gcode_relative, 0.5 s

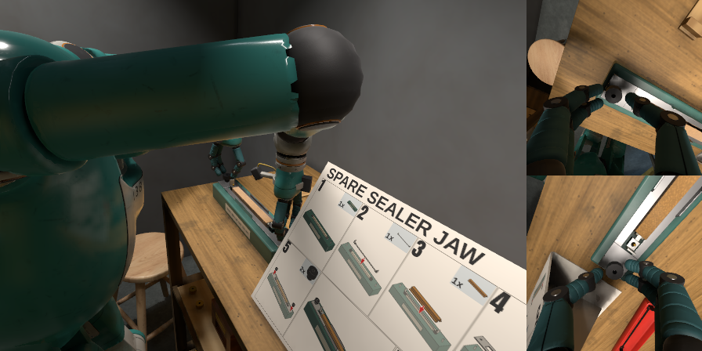R 436 -67 87, 0 0 -100, 65 76 0, 30, tips 0 -24 145, 12 23 146, -12 23 146. L 382 244 88, 0 0 -100, 59 -80 0, 30, tips 0 24 145, 12 -23 146, -12 -23 147. Base. Camera 182 -606 486, 31 85 -42, 94 -32 5

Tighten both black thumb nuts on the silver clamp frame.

T1 G91 G1 X-0.2 Y-0.3 Z-6.6 A0.0 B0.0 C0.3 S13.8
T1 M100 (thumb) 0.0 10.7 -3.1
T1 M100 (index) 0.0 -7.6 -2.1
T1 M100 (middle) 0.0 -6.9 -2.3
T2 G91 G1 X0.0 Y0.0 Z-6.3 A0.0 B0.0 C0.0 S12.9
T2 M100 (thumb) 0.0 -9.4 -0.3
T2 M100 (index) 0.0 9.7 -0.1
T2 M100 (middle) 0.0 5.4 -0.1
